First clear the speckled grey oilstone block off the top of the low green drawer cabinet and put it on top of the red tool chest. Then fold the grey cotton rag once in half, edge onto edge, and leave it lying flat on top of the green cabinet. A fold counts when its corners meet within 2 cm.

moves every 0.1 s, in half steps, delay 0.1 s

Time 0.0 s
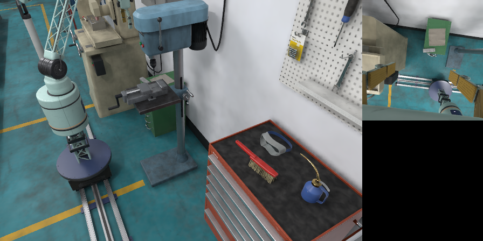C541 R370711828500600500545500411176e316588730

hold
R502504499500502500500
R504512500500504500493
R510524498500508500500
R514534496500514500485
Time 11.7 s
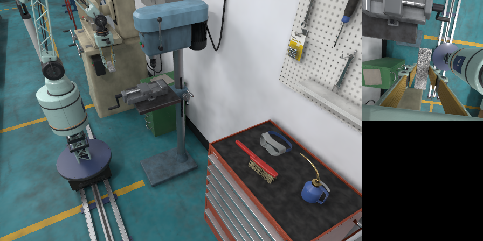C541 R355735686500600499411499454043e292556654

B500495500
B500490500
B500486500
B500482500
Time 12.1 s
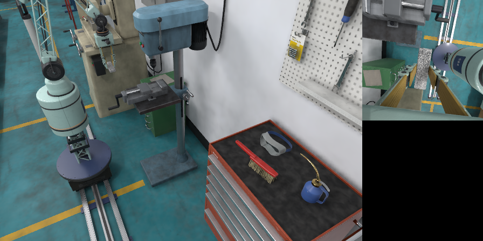C541 R356735684500600499411500455043e294556651

B500478500
B500474500
B500471500
B500467500
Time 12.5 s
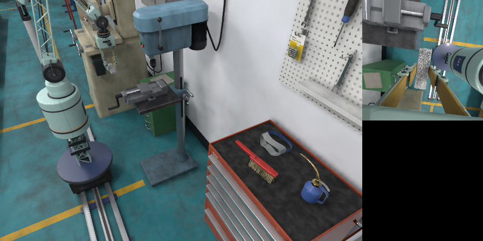C541 R361735675500600499411500455043e299556642

B500463500
B500460500
B500457500
B500453500
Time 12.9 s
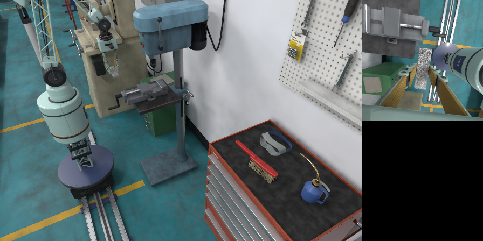C541 R367735663500600499411500455043e304556631

B500450500
B500447499
B500444499
B500442500
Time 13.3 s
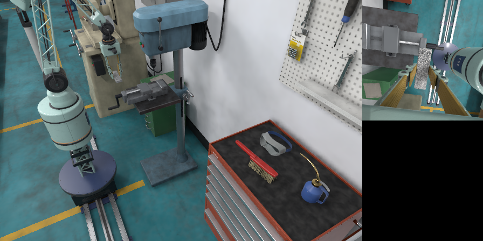C541 R378735642500600499411500455043e316556607

B501439500
B501437500
B500435500
B500433500
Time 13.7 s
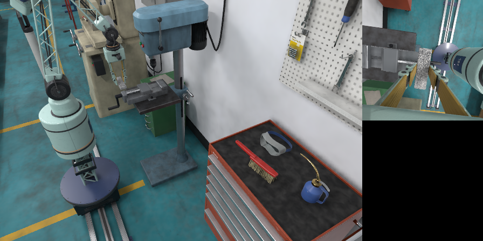C541 R390735619500600499411499455043e328556584

B500432500
B500430500
B500428500
B500427500
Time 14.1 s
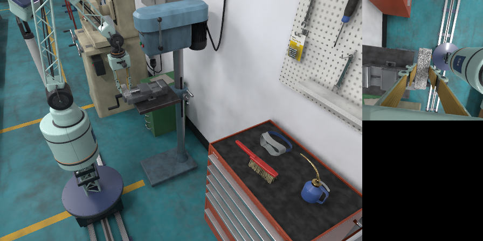C541 R403735593500600500411500455043e342556558

B500426499
B500426499
R500498500 B501426500
B501426500
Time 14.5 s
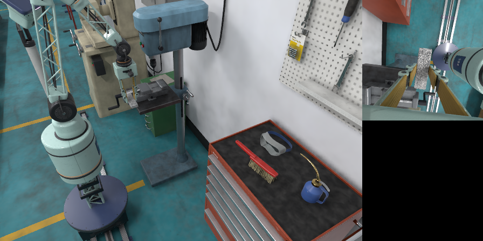C541 R417735565500600500411500455043e356556530

B500426500
B500426500
B500426500
B500427500
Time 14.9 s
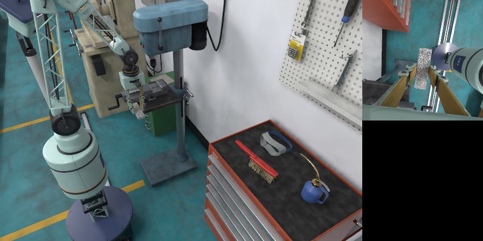C541 R430735541500600500411500455043e367556509

B501428500
B501429500
B500430499
B500432499
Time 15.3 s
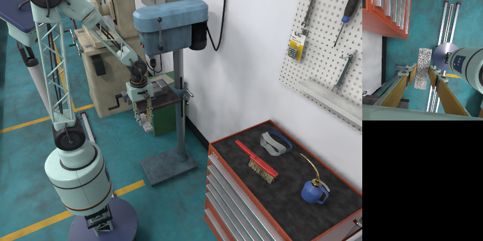C541 R445735511500600500411499455043e384556476

B500434500
B500436500
B501438500
B501441500
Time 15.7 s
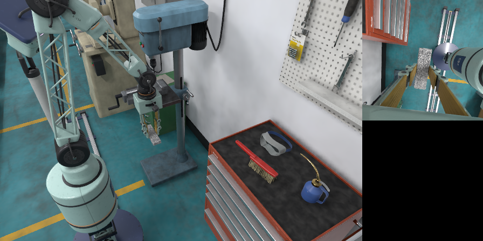C541 R458735486500600500410500455043e396556451

B500443500
B500445500
B500448500
B500452500
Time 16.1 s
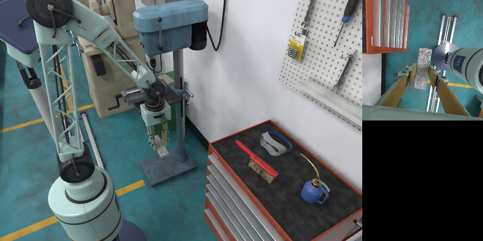C541 R468735467500600500410500455043e404556436

B500456500
B500458500
B501461500
B501465500
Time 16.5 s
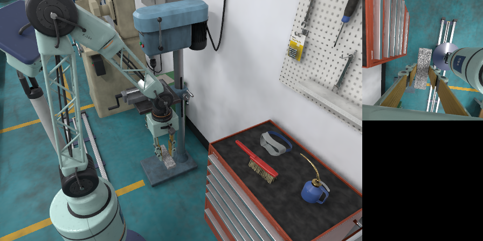C541 R477735448500600500410500455043e415556415

B500469499
B500473499
B500476500
B500480500
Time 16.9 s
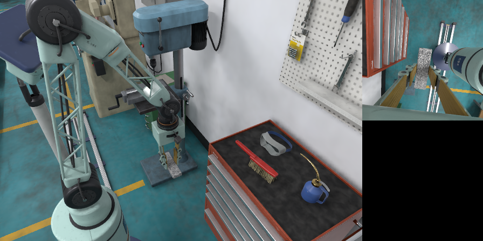C541 R483735438500600500410500456043e419556406

B500484500
B500489500
B500493500
hold
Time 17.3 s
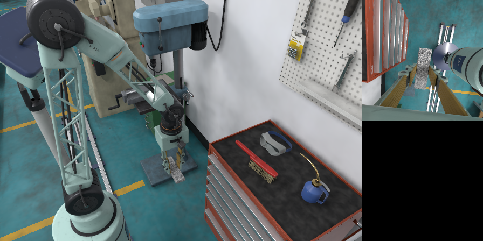C541 R486735431500600500410500456043e423556400

hold
hold
hold
hold
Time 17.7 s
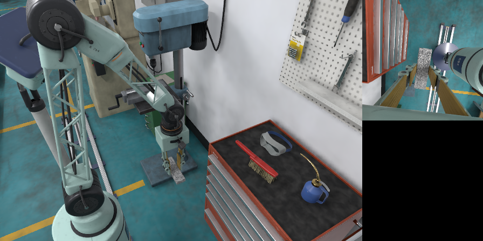C541 R486735431500600499410500456043e423556400

R507498497
R515498493
R526498490
R534498489
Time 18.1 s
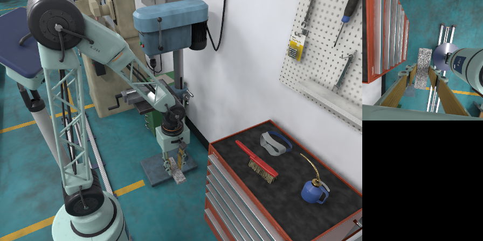C541 R487735431500600500410500455043e424556399

R545498484
R556498479
R568500476
R578500473
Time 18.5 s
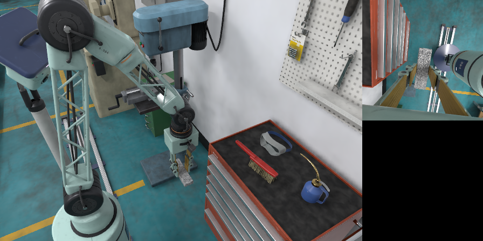C541 R498735427499600501410499455043e433557400

R587500469
R593500467
R598500469
R596500470
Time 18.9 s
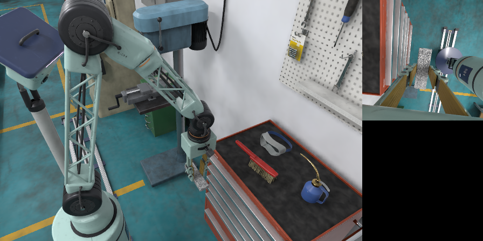C541 R517735420498600501411498455043e446561399

R596500470
R598502469
R598504469
R598504469
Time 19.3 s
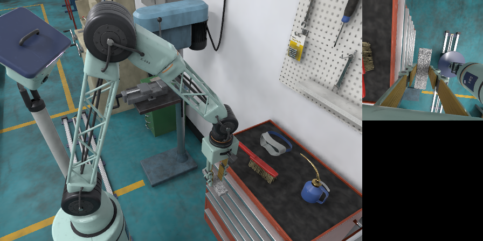C541 R537735414498600500410498455043e461566398

R597502471
R599502472498500495500
R600504474
R602504473
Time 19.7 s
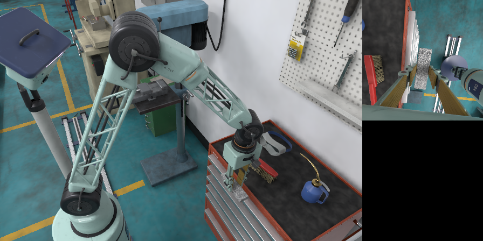C541 R558736407498600500410498455043e475572396

R599504472
R598504473
R598506475
R597506476
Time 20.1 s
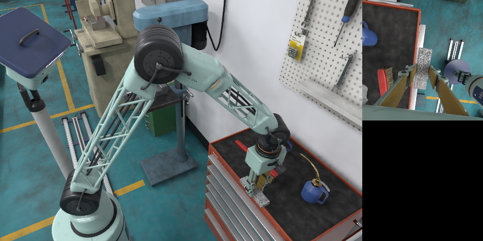C541 R576737402498600500411498455043e486579395

R597510476
R597516478
R590526481
R577534485
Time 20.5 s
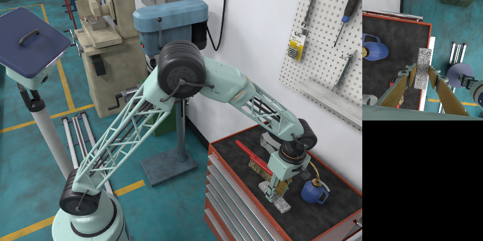C541 R599740397498600500411498455043e504592392

R565536488
R555532490
R545526493
R537520494
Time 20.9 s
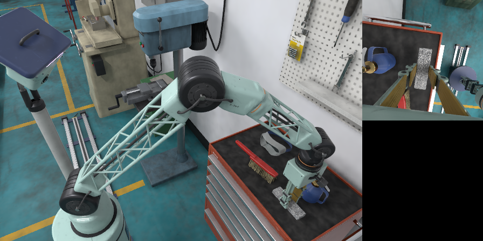C541 R612748394498600499410498455043e514601391

R527516497
R517508499
R506502499
R503500501
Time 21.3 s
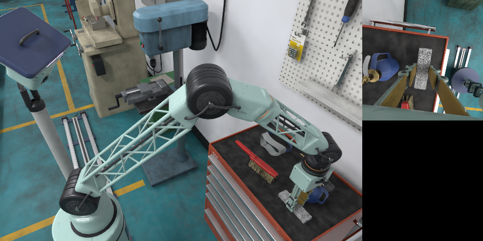C541 R617751393499600499410499456043e517604391

hold
hold
R498502501
R500504500
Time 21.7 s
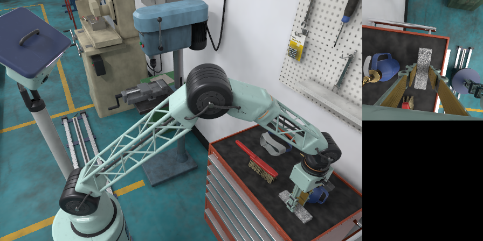C541 R617751393500600499410500456043e517604391

R500508500
R500510500
R500514500
R500516500
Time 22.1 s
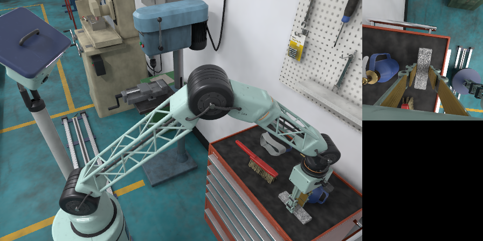C541 R617754393500600499410500455043e518605391

R498520501
R498522501
R500524500
R500522500
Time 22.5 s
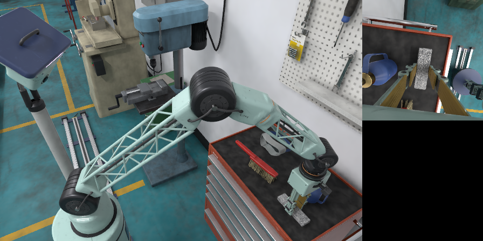C541 R617759393500600499410500455043e520607391

R500522500
R500520500
R500516500
R500512500
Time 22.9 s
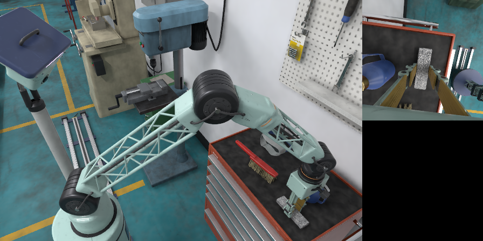C541 R617763393500600499410500455043e521609391

R500506500
R500504500
hold
hold
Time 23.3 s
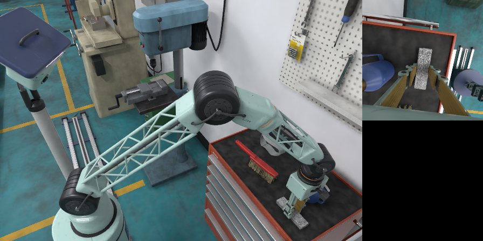C541 R617764393500600499410500456043e522609391

R500502500500498500519
R500502500500498500523
R499500498
hold
R500498500
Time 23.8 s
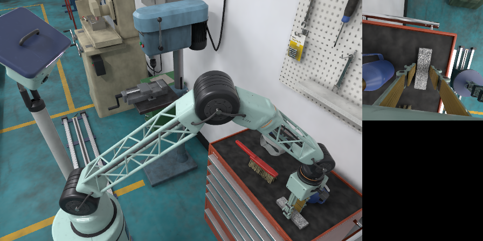C541 R617764393500600499411500455066e522609391

hold
R500498500
R500496500
R500492500
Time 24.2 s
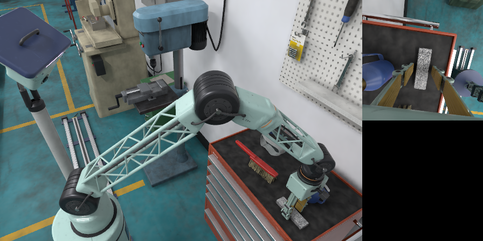C541 R617764393500600499411500455066e522609391

R498484501
R497474499
R498464501
R498454501
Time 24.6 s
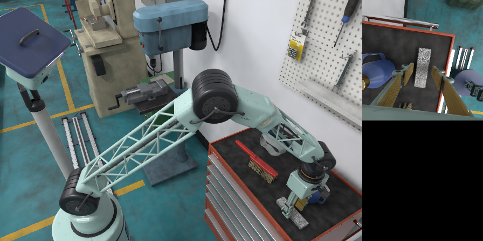C541 R617760393500600499411500455066e519607391

R492446501
R474442505
R457444511
R436450518
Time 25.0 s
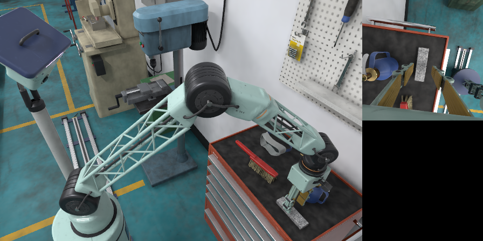C541 R614750394501600499411500455066e514601391

R423456520
R414466524501498502500
R410474525502496504500
R410482525500490504500
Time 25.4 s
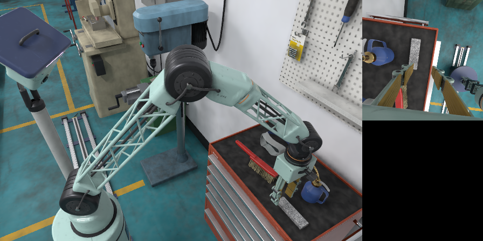C541 R599741398502600499411501454066e501589393

R410486524500484504500
R408490524500482504500
R406492525500482504500
R409494528500480504500
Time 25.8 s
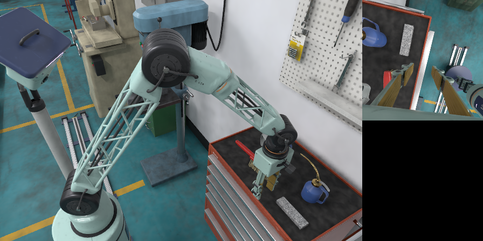C541 R578737404502600499417501445066e483577396

R409496528500480504500
R407496527500480504500
R406496525502482504500
R408494524502482505500
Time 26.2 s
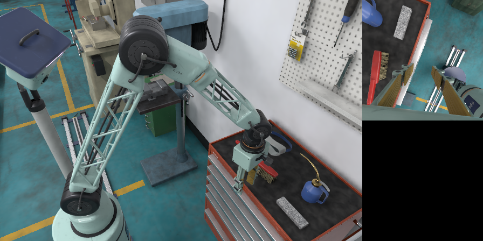C541 R561737409502600499424501434066e473572398

R409494526501480506500
R409496528500480504500
R409498526500482504500
R408498524502482504500
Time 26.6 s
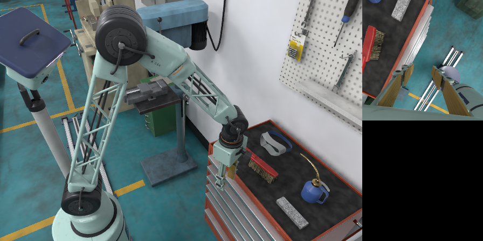C541 R539735415502600499436501424066e456564400

R409498528502480504500
R407498527502480504500
R410498530500480504500
R411500527501482506500
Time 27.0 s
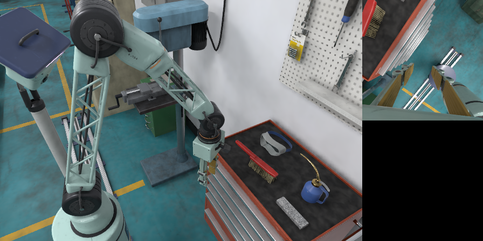C541 R520735421503600499447501415066e442560401

R409498528502482505500
R415498526502482505500
R423498524502484504500
R435498521502486504500
